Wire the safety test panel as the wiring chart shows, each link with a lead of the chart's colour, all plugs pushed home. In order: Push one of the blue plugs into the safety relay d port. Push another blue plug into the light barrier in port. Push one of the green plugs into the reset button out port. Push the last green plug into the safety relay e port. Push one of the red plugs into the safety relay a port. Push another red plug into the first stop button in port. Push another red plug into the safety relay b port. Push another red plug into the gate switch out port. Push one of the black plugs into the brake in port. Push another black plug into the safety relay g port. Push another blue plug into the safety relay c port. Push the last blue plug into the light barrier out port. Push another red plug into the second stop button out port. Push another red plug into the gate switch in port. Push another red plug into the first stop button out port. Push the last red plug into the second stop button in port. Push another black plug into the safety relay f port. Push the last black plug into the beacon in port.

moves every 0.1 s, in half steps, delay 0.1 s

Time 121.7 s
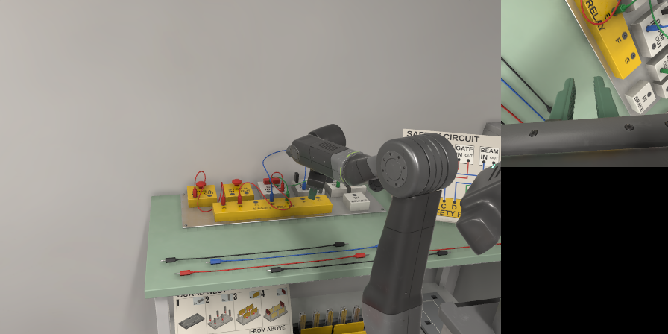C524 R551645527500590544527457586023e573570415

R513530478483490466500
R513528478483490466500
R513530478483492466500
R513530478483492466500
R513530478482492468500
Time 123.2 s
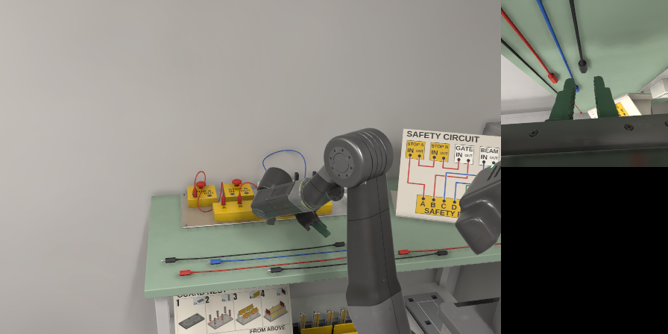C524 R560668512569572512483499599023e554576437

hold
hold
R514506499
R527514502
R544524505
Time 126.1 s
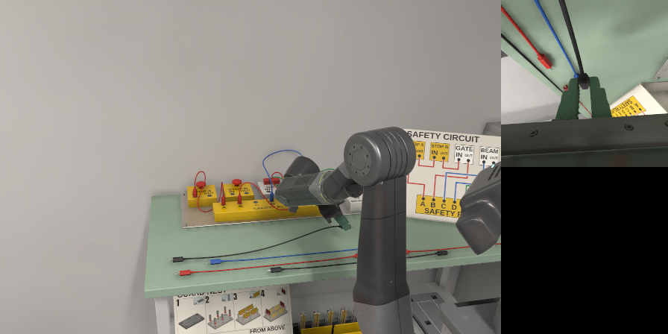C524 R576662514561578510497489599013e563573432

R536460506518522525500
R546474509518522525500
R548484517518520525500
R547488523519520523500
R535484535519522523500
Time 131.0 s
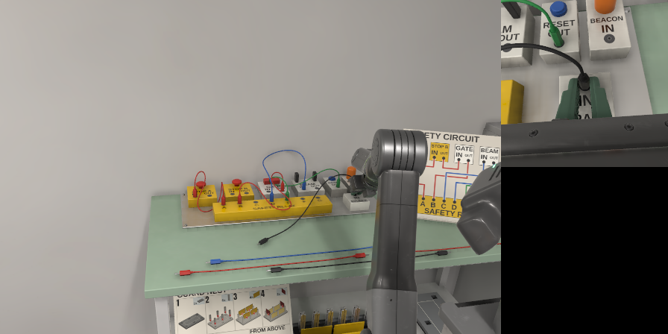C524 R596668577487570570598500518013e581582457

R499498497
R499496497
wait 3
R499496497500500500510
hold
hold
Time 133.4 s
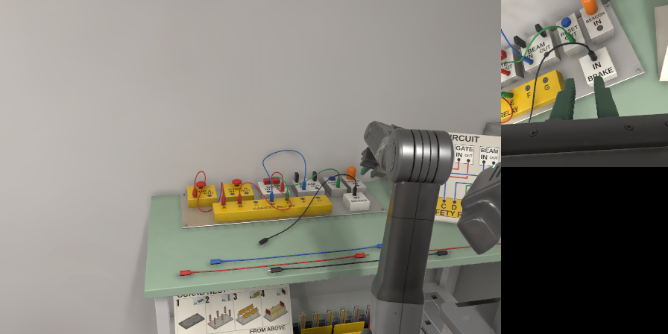C524 R596638552488571569596527490023e578571425

R427492451489520522500
R432504462483518520500
R440516471474512517500
R445524479467508515500
R449528483466506514500
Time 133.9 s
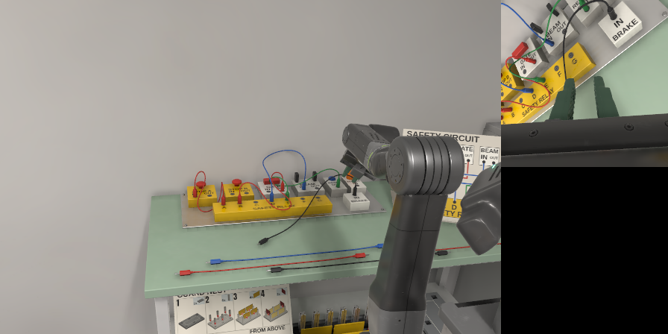C524 R578637540486578562586540469023e576569414

R449530483466504514500
R449530483466504514500
R447528484466504514500
R448528482466504514500
R449528483466506514500
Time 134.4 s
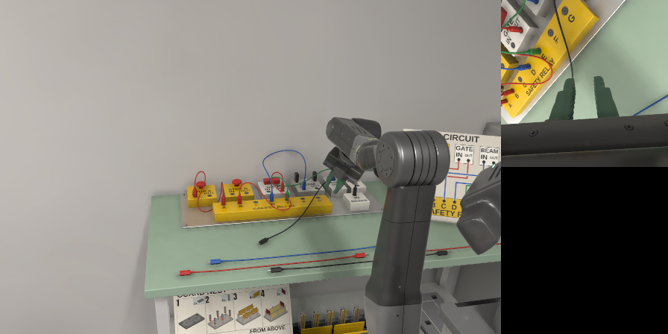C524 R564645536477591536579539452023e574571424

R449528483466506514500
R449526483466504514500
R450526482466504514500
R450528482466504514500
R449528483466506514500
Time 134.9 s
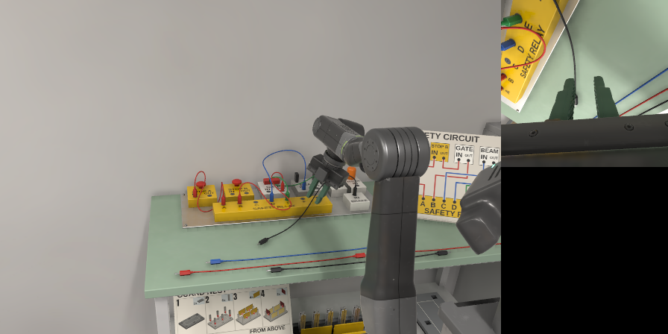C524 R550652531466594507571530437023e571574437

R449528483466506514500
R450528482466504514500
R450526482466504514500
R450528482466506514500
R452530483467506513500
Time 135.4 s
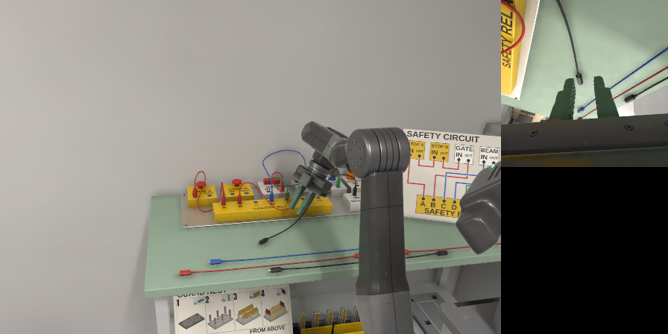C524 R537660527454587480565517426023e567579450

R455530485467504513500
R460526485469504512500
R469520489478504510500
R480512490487504506500
R491504495493502503500
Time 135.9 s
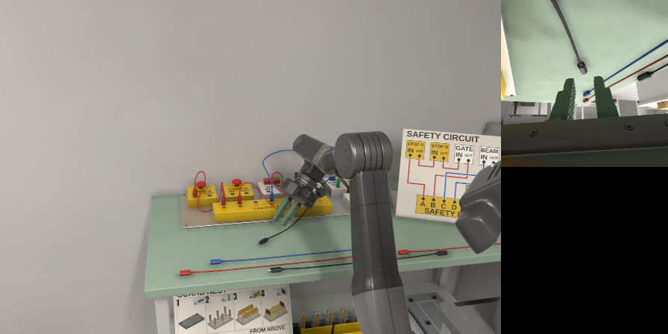C524 R525668524444573459560502420023e564585462

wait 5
R501500498
hold
hold
hold
R491506492500496500500
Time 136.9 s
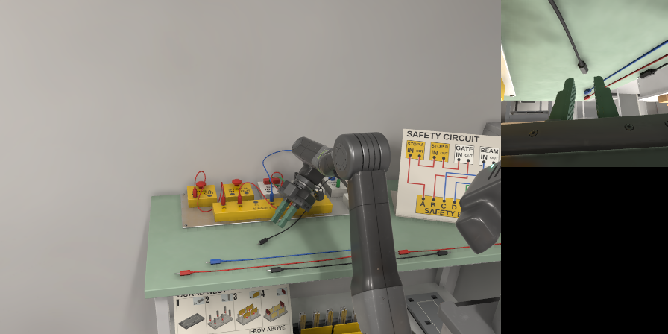C524 R524669523443571458560500420023e564586463

R477512484500492500500
R464522474500486500500
R456528469502482501500
R464532474500486500500
R478530482500492500500
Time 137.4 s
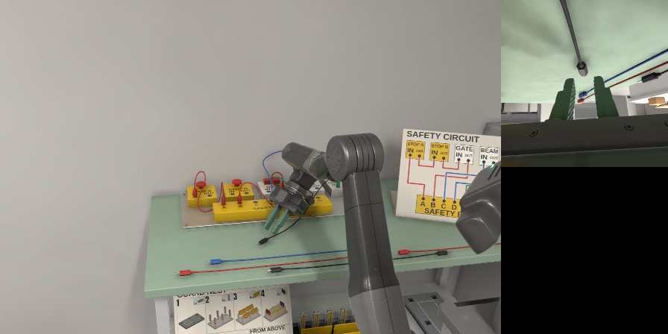C524 R517673519447571453567500426023e559587464

R490522489
R496514495
R499506497
hold
hold
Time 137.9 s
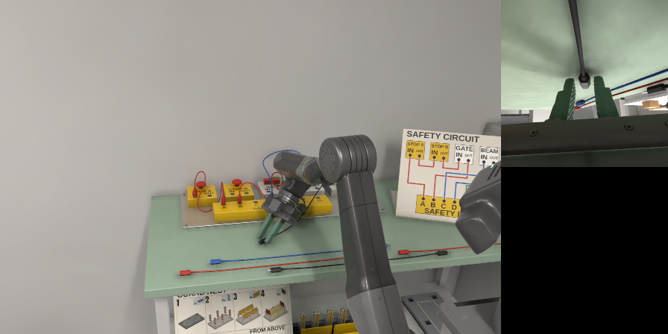C524 R514679516449571451569500428023e557589466

R501498498500500500477
hold
hold
hold
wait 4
R501486498
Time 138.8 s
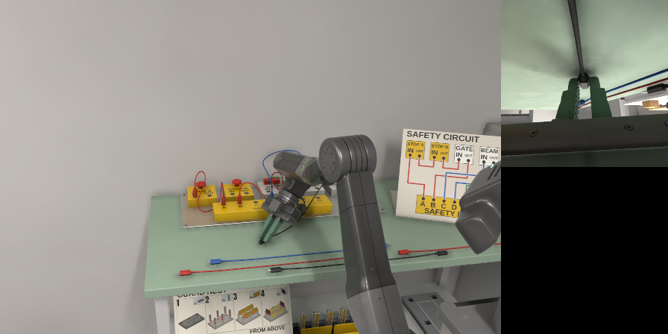C524 R514679516449570451569500428013e557589466

R503472499
R510456503505498499500
R518446509514494497500
R527440514522490495500
R536442517527486490500
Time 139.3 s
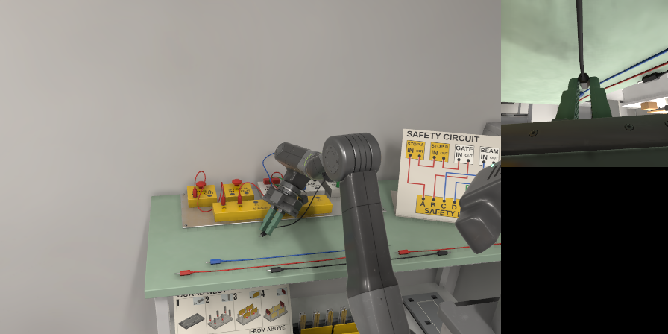C524 R516671517451573453571503429013e558586462

R541444520531484488500
R542446523532484489500
R544450524532484489500
R549456527532484489500
R552462529532484489500
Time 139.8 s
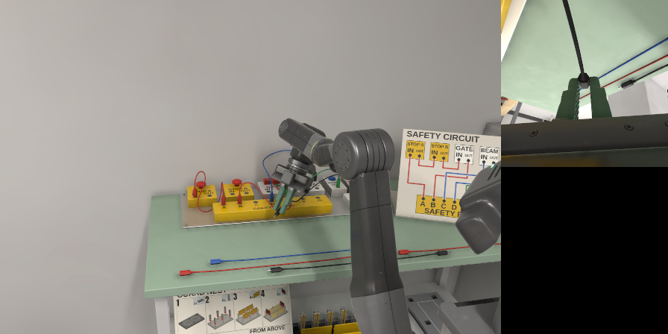C524 R526656523464588470581514442013e562580452

R555464529532484489500
R557466530532484489500
R557468530534484490500
R556468531534484490500
R555470533532484489500
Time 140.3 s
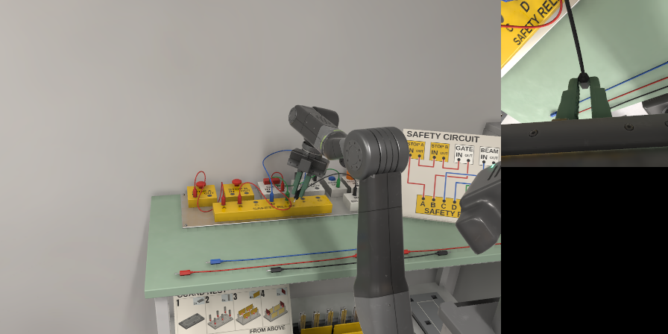C524 R541647532475597493590520461013e565576444

R549476539532484489500
R542486546532484489500
R537494555532484489500
R530502562534486490500
R526506565534486490500
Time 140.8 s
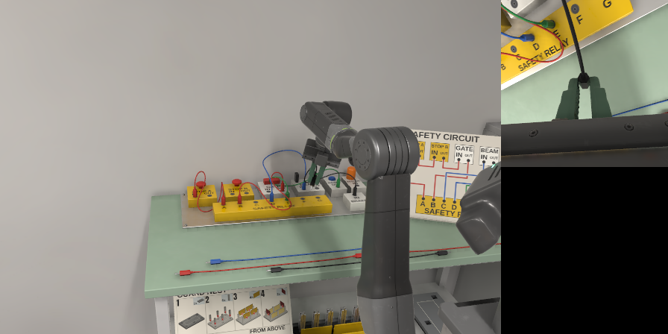C524 R553642544484597519596520481013e568575440

R524508566535484488500
R524508566535484488500
R523512563532484489500
R521522555532484489500
R518534544534486490500
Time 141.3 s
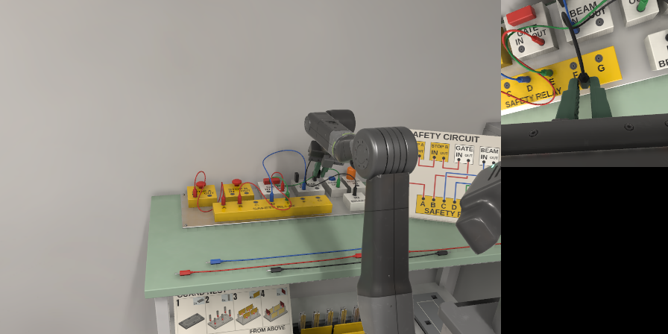C524 R560644562488588545599513501013e569576444

R512548531533486492500
R508558519530486492500
R504560509525488494500
R501554505517492494500
R501540503
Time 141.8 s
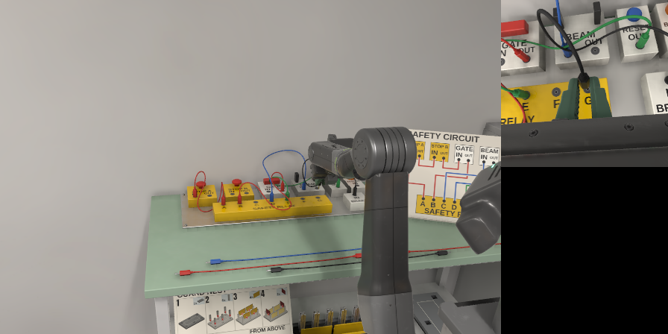C524 R563657570488574566599502516013e569577446

R500524500
hold
R500502496
hold
hold
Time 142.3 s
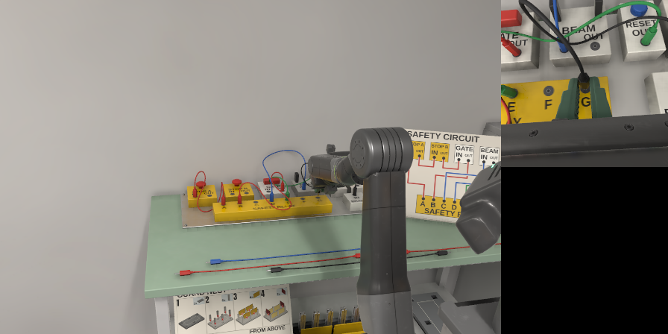C524 R563663570488572569598500518013e569578448

R500502500
R499506502
R500510500
R499512497
R499516497
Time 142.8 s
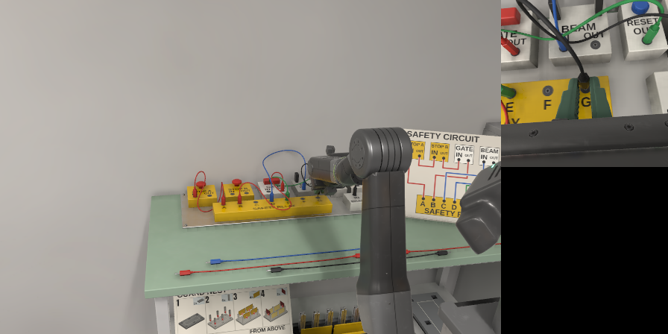C524 R563665571488572569598500518013e569578449

R499522497
R499526497500500500500
R499526497
hold
hold
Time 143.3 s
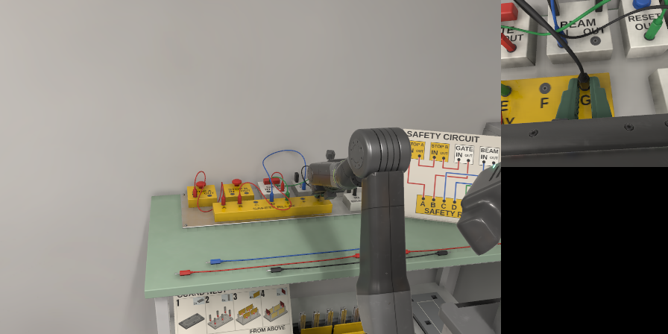C524 R563668570488570570598500517013e568579451

R500506500
R500498500
R501496498
hold
hold
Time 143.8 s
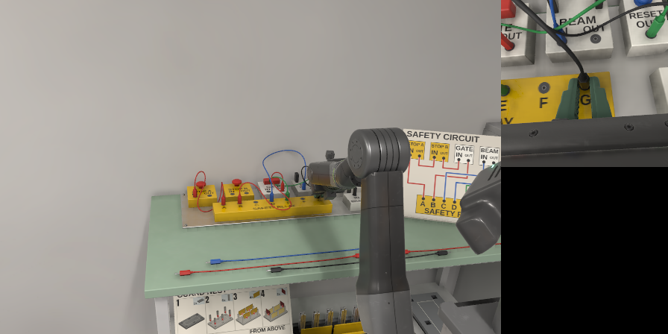C524 R563668571488571569598500517013e568579451

R499496497500500500510
hold
hold
hold
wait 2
R500494496
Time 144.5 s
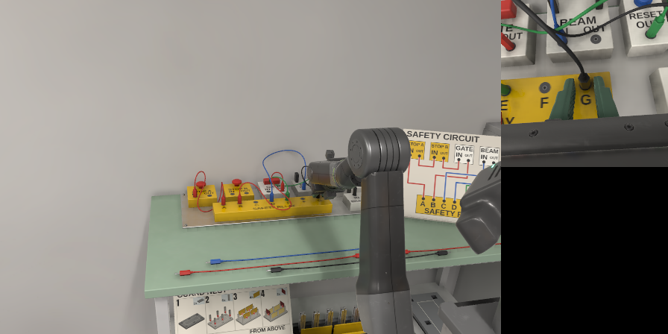C524 R563668570488571569598500517023e568579450

R502484489
R503466479
R506448466500504504500
R509436454498510511500
R510428445498516515500
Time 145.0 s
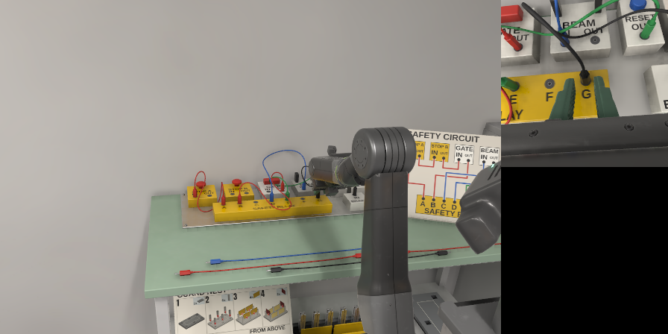C524 R564661567488571569599501516023e569576444

R510424441496520519500
R508422437496522523500
R499430436494524525500
R480444437494524525500
R456458441496524523500
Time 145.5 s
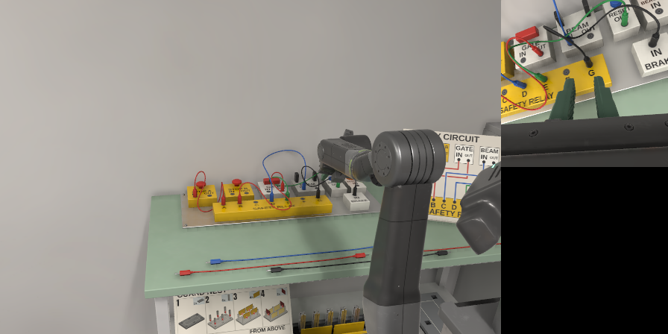C524 R565642551487571569598520498023e573570423

R437472441496526523500
R428486445493524524500
R432498450488522523500
R440508457481518524500
R447518461475516522500
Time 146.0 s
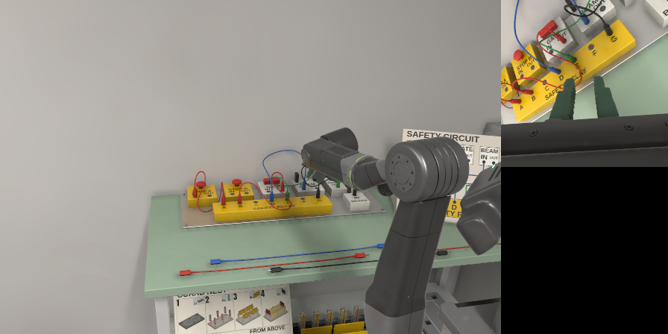C524 R550636536488573567588539474023e575569409

R451524466473514521500
R453528465472512520500
R455528466472512520500
R453526465472514520500
R453526465472514520500
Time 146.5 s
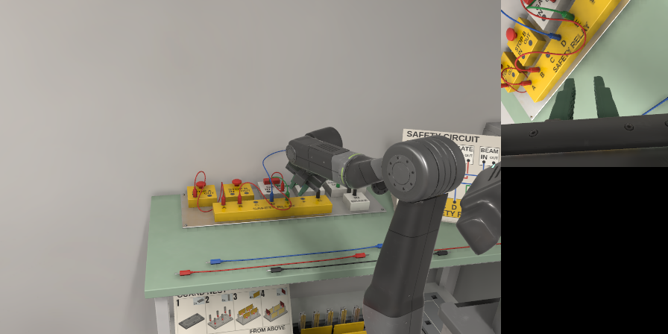C524 R537642526480584551575546453023e574569411

R453524465472512520500
R455524466472512520500
R455526466472512520500
R455526466472512520500
R456526464472514520500
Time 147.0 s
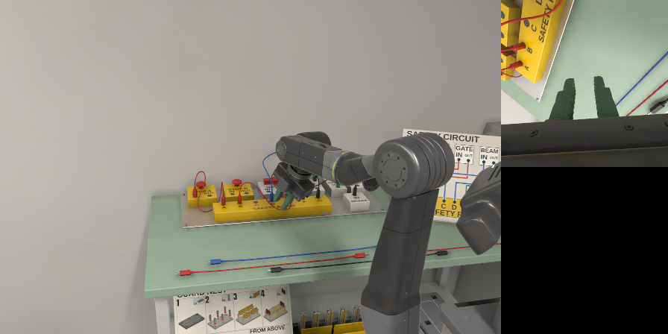C524 R524649517469590531559543432023e571570415

R456524464472514520500
R453524465472514520500
R455524466472512520500
R456526464472512520500
R455524466472514520500
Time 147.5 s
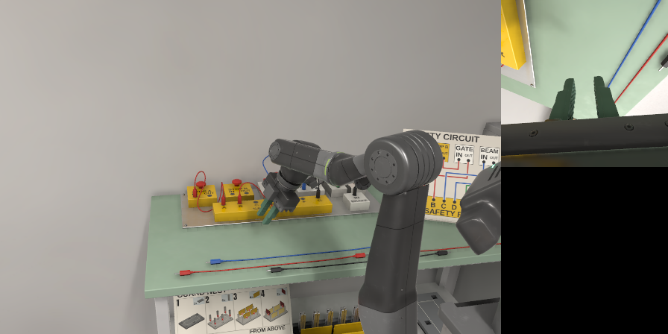C524 R511656508455589512542532415023e569570419

R455526466472514520500
R455528466472512520500
R457528467472512520500
R459528468472514520500
R463526468474512520500
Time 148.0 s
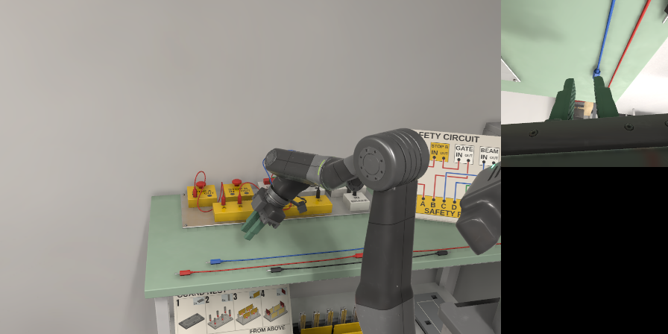C524 R499663499440580496526515405023e565571425

R469522474479510515500
R478514482484508511500
R488508488491504507500
hold
hold
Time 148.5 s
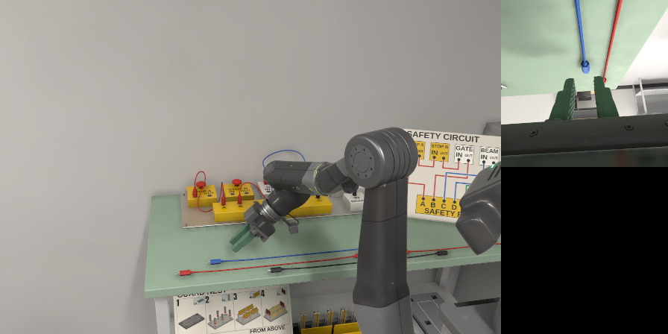C524 R491669493430571488517501401023e563572429

hold
R489504498
R475512494
R459522491500498500500
R450528491
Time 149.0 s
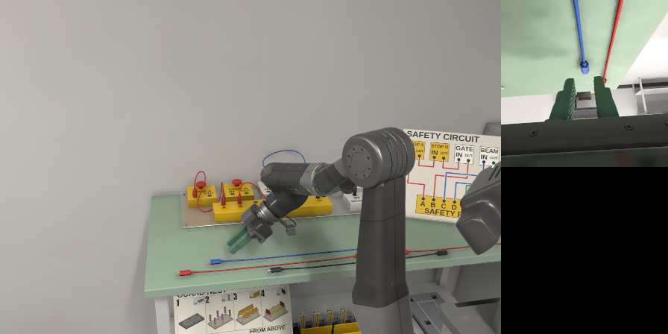C524 R489670493430571488517501401023e561573430

R457530493
R474528493
R489522496
R497514498
R501506498
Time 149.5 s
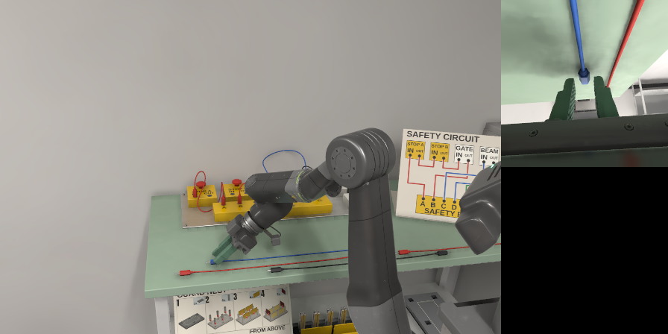C524 R479678491430571488518500402023e555575435

hold
hold
R501498498500498500477
hold
hold
hold
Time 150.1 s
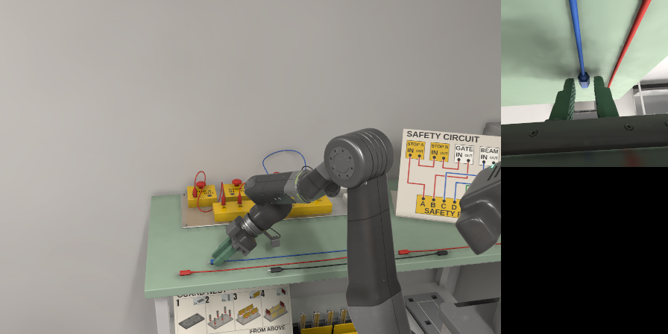C524 R479679491430571487519500402023e554576436

hold
hold
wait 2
R502488501
R502474501
R506458506504496498500
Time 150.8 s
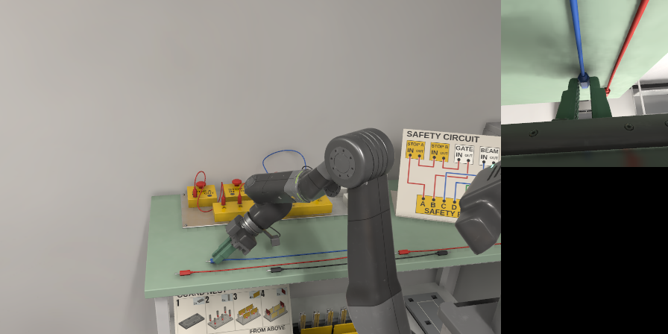C524 R479677491430571487519500402013e555575436

R509446512510492495500
R512444523518486490500
R516450528521482485500
R515452533525480482500
R517452534526478483500
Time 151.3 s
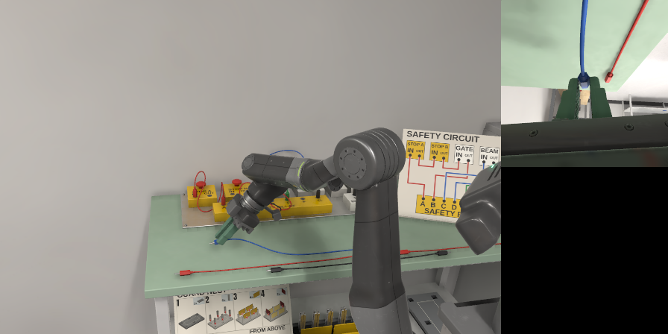C524 R482664497439578489530511405013e558573431

R518454536526478483500
R520458540525478482500
R521464543525480482500
R523468544525480482500
R523470547526478483500
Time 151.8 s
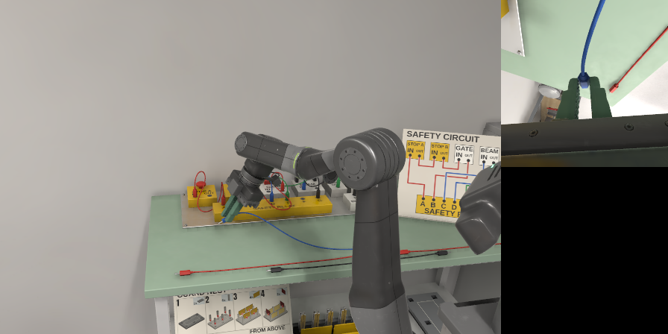C524 R487653507454589498552525418013e558573430

R523470547526478483500
R525470548526478483500
R524470549527478481500
R524472549526480480500
R522474548525480482500
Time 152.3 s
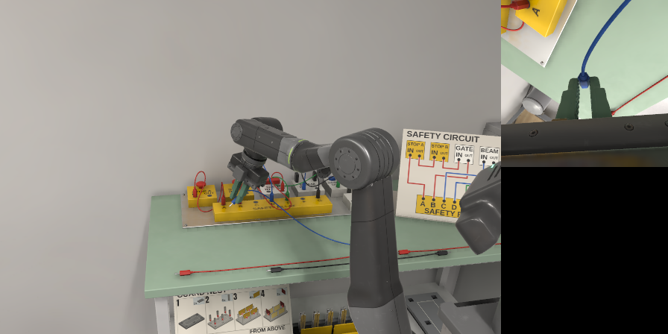C524 R493645521468594512572533438013e556574432

R524480549526478483500
R525486552526478483500
R524496554526478483500
R523502556526480483500
R523504556526480483500
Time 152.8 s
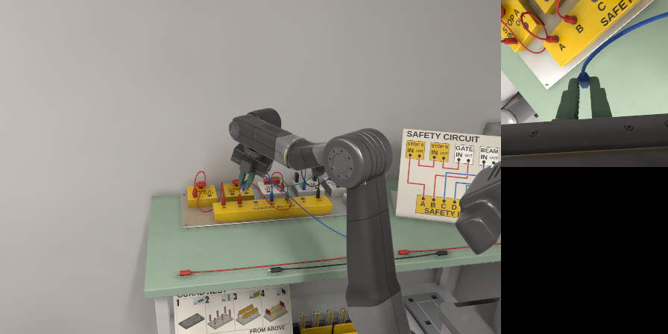C524 R499642535479593529587531462013e554576436

R523504556526478483500
R523506556526478483500
R524508554526478483500
R523508551526480483500
R521510550526480483500
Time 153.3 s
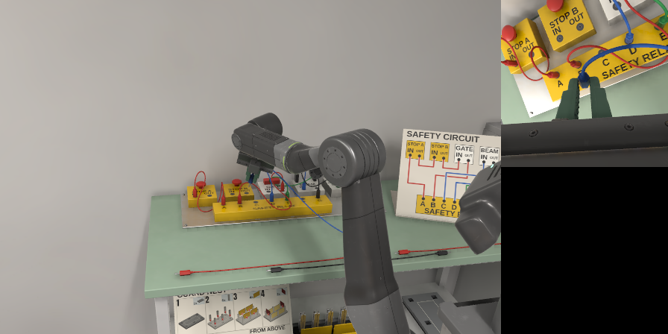C524 R505644550486587547597523488013e552577440

R517522541527478481500
R515536530527478481500
R509546520526480483500
R508552514523482486500
R505554508519484488500
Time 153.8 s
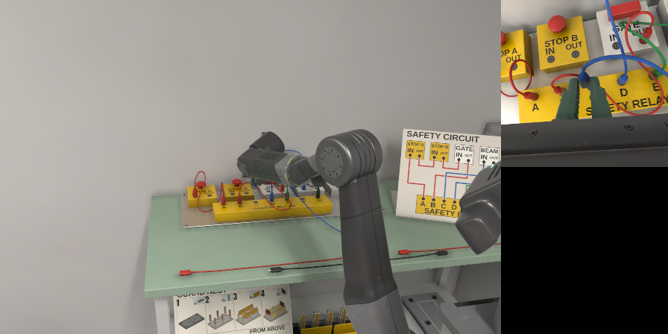C524 R509653560488576564599506510013e552578443

R504548505514488492500
R502536501
R503522499
R502508497500500500500
hold
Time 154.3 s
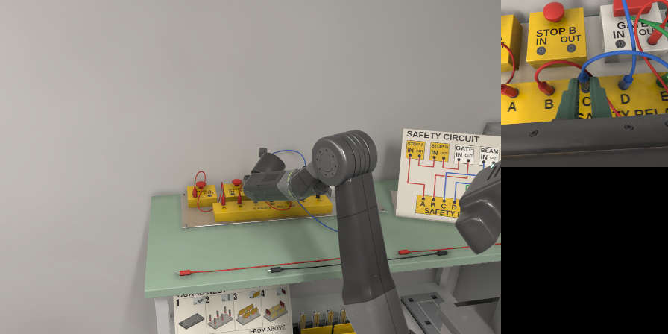C524 R509663561487571569598500518013e550580446

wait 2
R501500498
R502504501
R503508499
R503512499
R501518498
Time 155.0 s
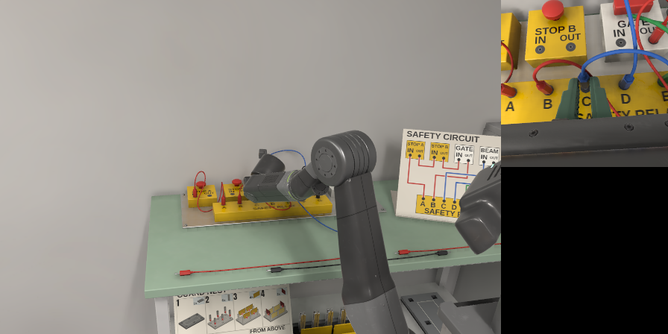C524 R509664561487571569598500518013e550580447

R501522498
R501526498
R501526498
R501524498
R501516498
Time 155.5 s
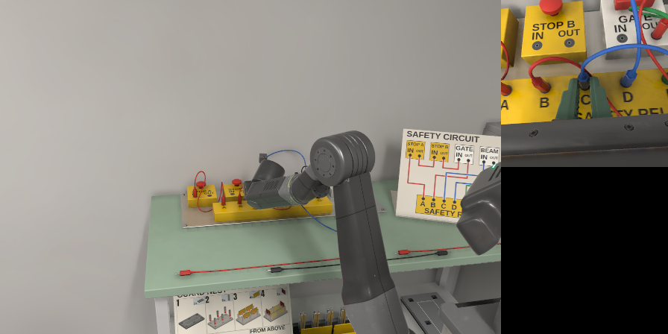C524 R509668561487570570598500518013e549581448

R501504498
R501496498
R501494498
hold
hold
